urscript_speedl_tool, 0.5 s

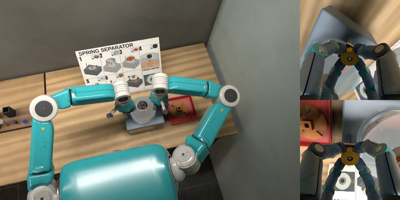R 33 1083 456, 0 100 0, -88 0 47, 23, tips 0 -18 123, 18 0 123, 0 18 124, -18 0 124. L -123 1085 421, -1 100 0, -100 -1 -3, 20, tips 0 16 123, 17 0 122, 0 -17 122, -17 0 122. Base. Camera 1246, -1 92 40, 100 1 0

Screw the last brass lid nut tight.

speedl(in_tool([0.000, 0.000, 0.000, 0.00, 0.00, 0.03]), a=5) # right
rq_move(244) # right
set_thumb([0.000, 0.024, -0.014]) # right
set_index([-0.033, 0.000, -0.021]) # right
set_middle([0.000, -0.033, -0.021]) # right
set_ring([0.033, 0.000, -0.021]) # right
speedl(in_tool([0.000, 0.000, 0.000, 0.00, 0.00, 0.00]), a=5) # left
rq_move(245) # left
set_thumb([0.000, 0.000, 0.000]) # left
set_index([0.000, 0.000, 0.000]) # left
set_middle([0.000, 0.000, 0.000]) # left
set_ring([0.000, -0.002, 0.000]) # left
set_base([0.000, 0.000, 0.000])
